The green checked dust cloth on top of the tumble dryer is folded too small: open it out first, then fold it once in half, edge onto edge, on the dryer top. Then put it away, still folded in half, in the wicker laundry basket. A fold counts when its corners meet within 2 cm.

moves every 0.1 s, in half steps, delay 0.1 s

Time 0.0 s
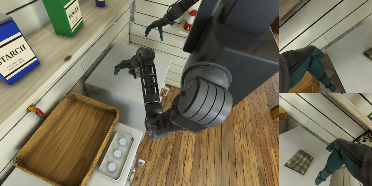C553 R547641484501600500406501534096t515488623i521606624m504606625r487607622e634528477 L500660406500600500594500466096t515512623i521394624m504394625r487393622e542650318

hold
B495500496
B484500486
B468500473
B454499461
B444498453
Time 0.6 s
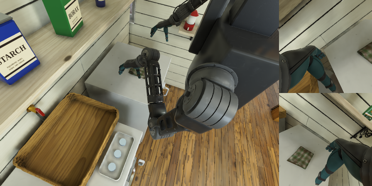C553 R566641482501600499408501540096t515488623i521606624m504606625r487607622e652528470 L514660408500600500592500460096t515512623i521394624m504394625r487393622e550650317

B441496450
B443494452
B452493458
B465494469
B482497483
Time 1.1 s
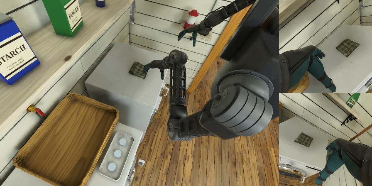C553 R612641476501600499416501554096t515488623i521606624m504606625r487607622e695528451 L549660411500600500584500446096t515512623i521394624m504394625r487393622e570650315

hold
hold
hold
hold
hold
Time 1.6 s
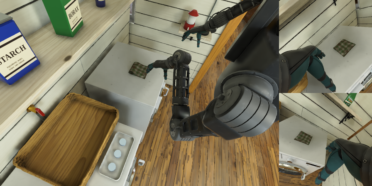C553 R613641476500600499416501554096t515488623i521606624m504606625r487607622e696528450 L550660411500600500584500445096t515512623i521394624m504394625r487393622e571650315

hold
R500502500 L500502500
R500512500e500512500 L500512500e500512500
R500528500e500528500 L500528500e500530500
R500542500e500542500 L500544500e500542500
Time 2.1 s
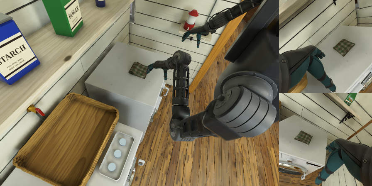C553 R613644476501600499416501555096t515488623i521606624m504606625r487607622e696531450 L550663411500600500584500445096t515512623i521394624m504394625r487393622e571653315

R500546500e502546500 L500546500e500544500
R500542500e500542498 L500540500e500544500
R500528500e498526498 L500526500e500532502
hold
hold
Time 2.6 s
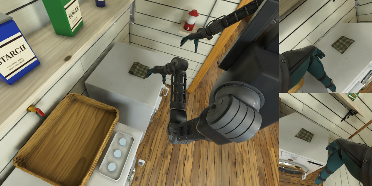C553 R613652475500600499416501554096t515488623i521606624m504606625r487607622e696539449 L550671411500600500584500445096t515512623i521394624m504394625r487393622e571661315

R500500500
hold
hold
R465516492500498500500t500510501i500490501m500489500r500489500 L489504495504496501500t500490501i500510501m500511500r500511500e480500489
R430534485500494500500t500512501i500488501m500488500r500488500 L477506491508494502500t500489501i500512501m500512500r500512500e464500478
R408544480500492500500t500513501i500487500m500488500r500489500 L466506488510492502500t500487501i500513501m500512500r500512500e467502472
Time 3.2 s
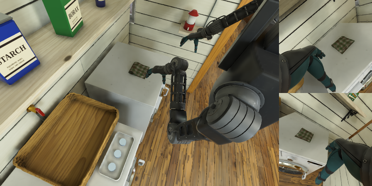C553 R609654475501600499416501554091t515493624i521599626m504600625r488600622e694545456 L549671411500600502585501447091t515507624i521401626m504400625r488400622e567661313

R410542480500492500500t500512500i500489500m500488500r500488500 L468506489510492500500t500488500i500511500m500512500r500512500
R412540481500494500500t500512500i500489500m500488500r500488500 L473506490510492500500t500488500i500511500m500512500r500512500
R413542479500494500500t500505500i500497500m500499500r500493500 L472506490510492500500t500488500i500510500m500512500r500512500
R411542478502492500500t501516499i500491500m500496500r500496500 L470508489510492502500t500489500i500511500m500512500r500512500
R410542480502492502500t500503500i500497500m500498500 L470508489510492502500t500490500i500511500m500511500r500511500
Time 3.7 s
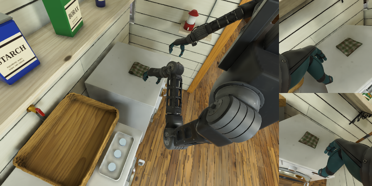C553 R587665470501600499412501548062t515509624i521585625m504587625r488585622e687578472 L541673408498599510588506453054t515488625i521418626m504418625r488418622e565662307

R410542480502492502500t501513499i500491500m500493500 L472506490510492502500t500497500i500502500m500501500r500505500e477498474
R410542480500492500500t499495500i500502500m500498500 L472506488510492500500t501486498i500508499m500504499r500503500e461494473
R409540478500492500500e432630491 L470506489510492500500t500497500i500502500m500502500e455492472
R411540478502492502500 L472508490510494500500t500493499i500507499m500505500e471494475
R412542481502492502500 L472508490508494502500t499504500i500499500m500501500e487496477
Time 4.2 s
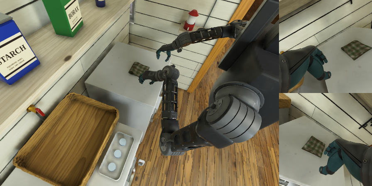C553 R564676465500600499409501542053t515513624i521581625m504582625r488583622e672615471 L533674406496598519591511460032t516476624i521429625m504427625r488427622e557661300

R412542481502494500500 L472506490508492502500t500503500e496498479
R410542480500494500500 L470506489510492500500
R412542481502492502500 L470506489510492500500
R418544482502492502500 L475506491510492500500
R425548486502494500500 L477506491510492502500
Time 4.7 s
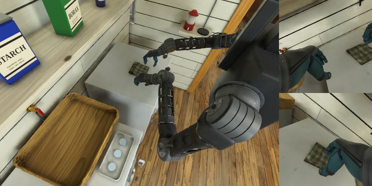C553 R541687460500600500407500536055t515512624i521582625m504582625r488583622e652632465 L526676403494596526593515467035t515479624i521428625m504428625r488427622e557660295

R441558491500496500500 L483504494
R460564497 L490502498
R484546500
R496520501 L500502500
R500502502
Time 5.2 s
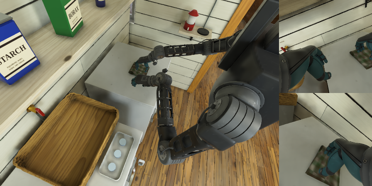C553 R530700458500600500406500534055t515512624i521582625m504582625r488583622e642638460 L523676402492595530594517470035t515479624i521428625m504428625r488427622e557660293

hold
hold
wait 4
R494512499501502504500
R491526496501504504500
R493532494
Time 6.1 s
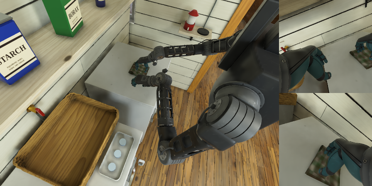C553 R529701458498600500406498535055t515512624i521582625m504582625r488583622e642639459 L523676403492595530594517470035t515479624i521428625m504428625r488427622e557660293

R497526497502502502500
R498522502
R500520500
R500512500
hold
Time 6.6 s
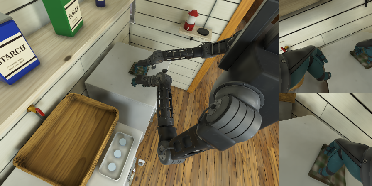C553 R529708458497600501407497536055t515512624i521582625m504582625r488583622e641641457 L523676402492595530594517470035t515479624i521428625m504428625r488427622e557660293

R500500500
hold
R500502500
R500506500
R500510500
R498514500
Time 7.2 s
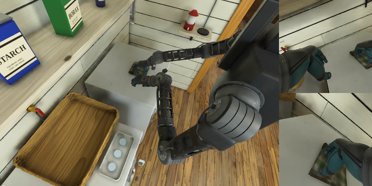C553 R529709458497600501407497536055t515512624i521582625m504582625r488583622e641642456 L523676402492595530594517470035t515479624i521428625m504428625r488427622e557660293

R498516500
R500516500
R502518500t501500500
hold
R504516499t501502501i500502500
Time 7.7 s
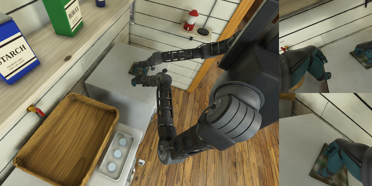C553 R528710458497600501407497536056t515509624i521580625m504581625r488583622e640642456 L523676403492595530594517470035t515479624i521428625m504428625r488427622e557660293

Rt501503501i500503500m500502500
hold
Rt501504500i500504500
Rm500502500
Rm500503500
Ri500504500
Rt501504501m500502501
R504514499500500500500
R504516499500500498500
Rt502504500i501504500
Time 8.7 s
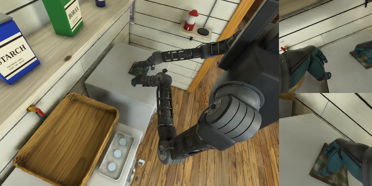C553 R528710458498600500407498536056t515511625i521582625m504583625r488583622e640642456 L523676403492595530594517470035t515479624i521428625m504428625r488427622e557660293

hold
R505514497
Rt501503500
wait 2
R502516498i500502500
Rm499500500
R504516499498500500500i500502501
